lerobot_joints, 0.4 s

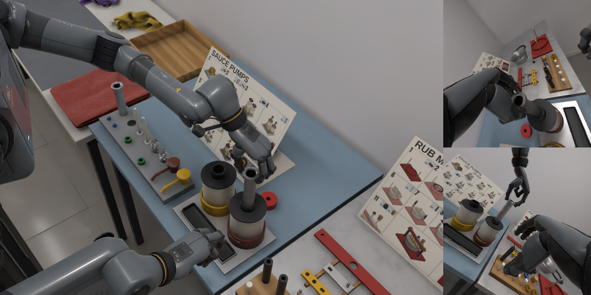R joints -44 52 7 136 48 -24 -3, 410 -336 1113, 35 13 -93, 87 31 37, 70, tips 17 3 124, 27 90 125, 6 90 125, -13 40 67. L joints 61 10 -60 78 45 -60 23, 589 -187 1154, -1 -1 -100, -64 77 -1, 33, tips 17 -21 123, 26 -71 125, 6 -70 124, -14 -43 56. Torso joints 899. Base. Camera 295 -784 1967, 23 63 -74, 94 -35 0
{"right_j1.pos": -44.4, "right_j2.pos": 51.6, "right_j3.pos": 7.5, "right_j4.pos": 136.3, "right_j5.pos": 48.1, "right_j6.pos": -24.4, "right_j7.pos": -2.7, "right_grip.pos": 73, "right_thumb_x.pos": 16.9, "right_thumb_y.pos": 2.9, "right_thumb_z.pos": 123.8, "right_index_x.pos": 27.5, "right_index_y.pos": 89.8, "right_index_z.pos": 124.8, "right_middle_x.pos": 5.6, "right_middle_y.pos": 90.0, "right_middle_z.pos": 124.6, "right_ring_x.pos": -13.1, "right_ring_y.pos": 40.4, "right_ring_z.pos": 66.6, "left_j1.pos": 61.1, "left_j2.pos": 10.4, "left_j3.pos": -60.3, "left_j4.pos": 77.9, "left_j5.pos": 44.9, "left_j6.pos": -60.5, "left_j7.pos": 23.3, "left_grip.pos": 34, "left_thumb_x.pos": 17.2, "left_thumb_y.pos": -21.4, "left_thumb_z.pos": 123.3, "left_index_x.pos": 25.7, "left_index_y.pos": -71.1, "left_index_z.pos": 124.7, "left_middle_x.pos": 5.6, "left_middle_y.pos": -70.4, "left_middle_z.pos": 124.3, "left_ring_x.pos": -13.6, "left_ring_y.pos": -42.8, "left_ring_z.pos": 56.3, "t1.pos": 899.1, "forward.pos": 0.0, "left.pos": 0.0, "turn_left.pos": 0.0}

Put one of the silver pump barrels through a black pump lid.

{"right_j1.pos": -44.6, "right_j2.pos": 51.7, "right_j3.pos": 7.9, "right_j4.pos": 136.7, "right_j5.pos": 48.2, "right_j6.pos": -24.7, "right_j7.pos": -2.5, "right_grip.pos": 73, "right_thumb_x.pos": 17.2, "right_thumb_y.pos": 3.5, "right_thumb_z.pos": 123.7, "right_index_x.pos": 27.1, "right_index_y.pos": 90.0, "right_index_z.pos": 124.8, "right_middle_x.pos": 5.6, "right_middle_y.pos": 89.9, "right_middle_z.pos": 124.6, "right_ring_x.pos": -13.3, "right_ring_y.pos": 40.3, "right_ring_z.pos": 65.9, "left_j1.pos": 59.4, "left_j2.pos": 9.9, "left_j3.pos": -63.2, "left_j4.pos": 75.4, "left_j5.pos": 43.7, "left_j6.pos": -56.4, "left_j7.pos": 23.5, "left_grip.pos": 19, "left_thumb_x.pos": 19.2, "left_thumb_y.pos": -46.3, "left_thumb_z.pos": 116.3, "left_index_x.pos": 24.8, "left_index_y.pos": -57.4, "left_index_z.pos": 121.3, "left_middle_x.pos": 5.6, "left_middle_y.pos": -58.2, "left_middle_z.pos": 120.0, "left_ring_x.pos": -13.5, "left_ring_y.pos": -42.9, "left_ring_z.pos": 56.4, "t1.pos": 896.3, "forward.pos": 0.1, "left.pos": 0.0, "turn_left.pos": 0.0}
